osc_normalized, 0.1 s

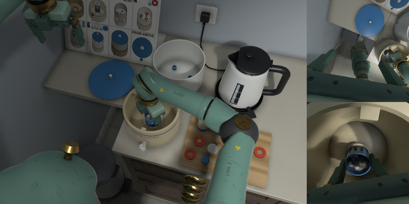R 493 -66 60, 0 0 -100, -77 -64 0, 56. L 560 189 352, 0 0 -100, 0 -100 0, 110. Camera 60 -184 919, 49 12 -86, 14 -99 -6

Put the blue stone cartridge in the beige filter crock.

[0.002, -0.001, -0.003, -0.001, 0.004, 0.000, -0.30, 0.000, 0.000, 0.000, 0.000, 0.000, 0.000, -1.00]
